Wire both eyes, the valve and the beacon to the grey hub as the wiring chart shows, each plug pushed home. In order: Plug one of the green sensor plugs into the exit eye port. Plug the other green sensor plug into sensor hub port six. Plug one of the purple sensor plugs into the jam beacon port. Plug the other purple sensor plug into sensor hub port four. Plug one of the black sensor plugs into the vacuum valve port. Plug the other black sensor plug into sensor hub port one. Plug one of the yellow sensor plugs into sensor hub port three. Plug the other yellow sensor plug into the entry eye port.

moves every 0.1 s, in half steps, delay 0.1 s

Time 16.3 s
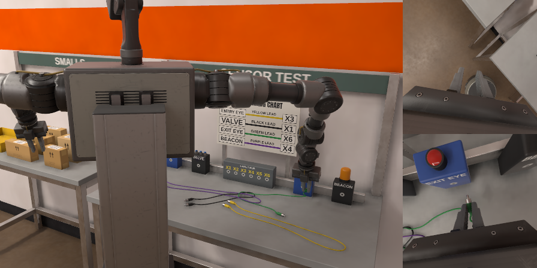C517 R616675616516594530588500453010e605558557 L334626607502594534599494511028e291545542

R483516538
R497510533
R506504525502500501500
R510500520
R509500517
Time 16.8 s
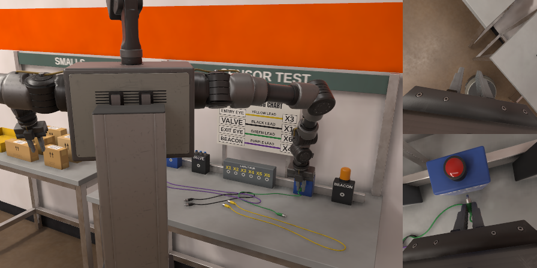C517 R614678625516594530588500453010e603562566 L334626607502594534599494511028e291545542

R508500516
R509500515
R511500519
R513500523
R514500524
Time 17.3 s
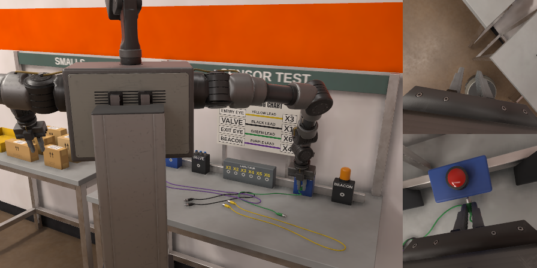C517 R615678627515594529588500453010e602563569 L334626607502594535599494511028e291545542

hold
R511500516
hold
hold
R507500511
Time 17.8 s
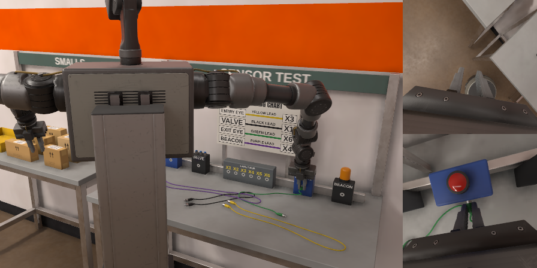C517 R615678628515595529588500453010e601563570 L334626607502594535599494511028e291545542

R505500506
R502500501
R500500497
hold
R497500498
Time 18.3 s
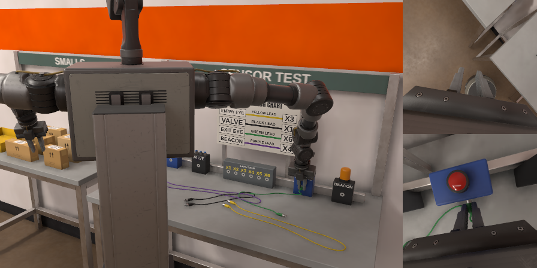C517 R615678628516594531588500453010e602563569 L334626607502594534599494511028e291545542

hold
hold
R497500498500500500518
hold
hold
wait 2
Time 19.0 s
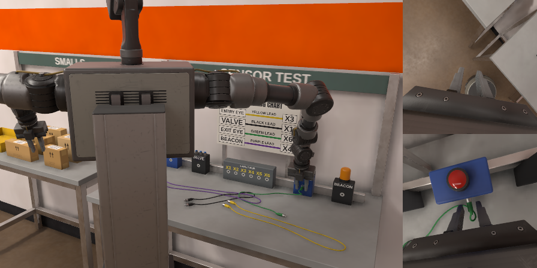C517 R615678628517594531588500453028e602563569 L334626607502594534599494511028e291545542

hold
R498480493
R492458484500498500500
R479434461498492496500
R467428442496482492500
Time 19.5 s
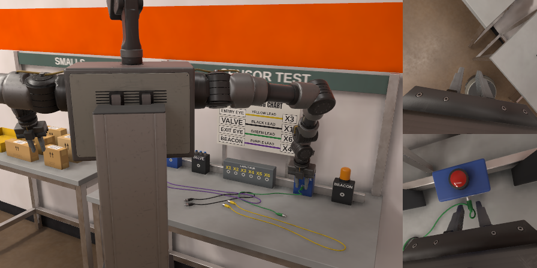C517 R615675626516594531588500453028e603561565 L334626608502594534599494511028e291545542

R463446443489456481500
R468476460481432473500
R473496476476416466500
R477504484474414468500
R478506483474414468500
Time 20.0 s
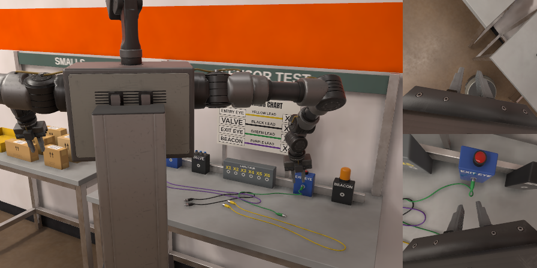C517 R607664615521594528598480496028e607555553 L334626607502594534599494511028e291545542

R476506482473414469500
R476504482473414469500
R475504483474414472500
R478504483472412474500
R477504484473412476500
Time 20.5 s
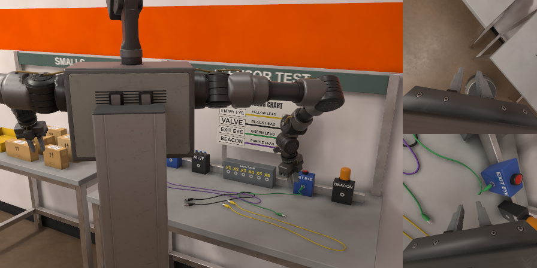C517 R601665611526593524564464568028e606556555 L334626607502594534599494511028e291545542

R477506484473412476500
R475506483474412478500
R475504483474412478500
R473504482473412479500
R475504483472412481500
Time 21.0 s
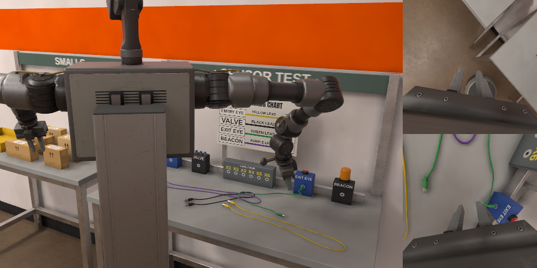C517 R595666607527593523490479597028e606557556 L334626607502594534599494511028e291545542

R475506483469412481500
R475506480465412483500e496504525
R475506480464414485500e493502532
R476504482461414488500
R476504479457414490500
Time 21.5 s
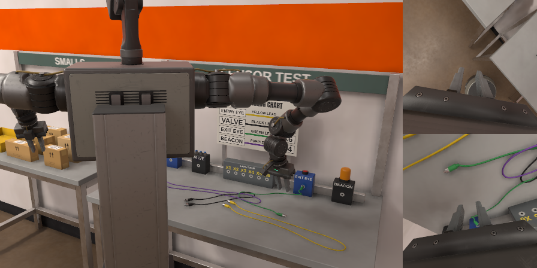C517 R588668602526595517423510563028e605558560 L334626607502594534599494511028e291545542

R476504479452416493500
R476504479448418498500
R476504479446418504500
R477504477447420507500
R478506476449426511500
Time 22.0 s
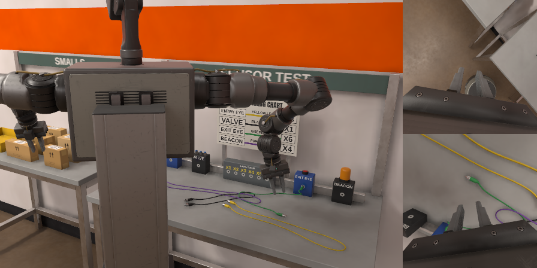C517 R582669597524597495404523486028e601560573 L334626607502594534599494511028e291545542

R482510478453434512500
R489518481466452511500e475508546
R497522485478470508500e481508531
R502516491491486505500
R501508496
